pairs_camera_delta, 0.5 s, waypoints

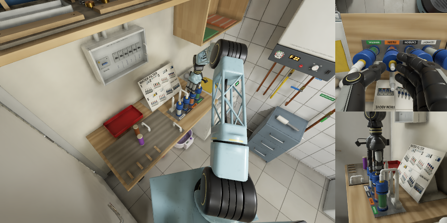R 229 -193 1246, 0 62 78, -73 54 -42, 23, tips 0 -24 176, 30 22 178, 0 22 178, -30 21 178. Camera 1045, 0 -62 -78

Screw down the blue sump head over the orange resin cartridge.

position x=+0 y=+0 z=+0 rotation rx=+0.0 ry=+0.1 rz=+0.1 grip=-11 thumb thumb_x=+0 thumb_y=+9 thumb_z=+0 index index_x=+0 index_y=-9 index_z=+0 middle middle_x=+0 middle_y=-1 middle_z=+0 ring ring_x=+0 ring_y=-9 ring_z=+0
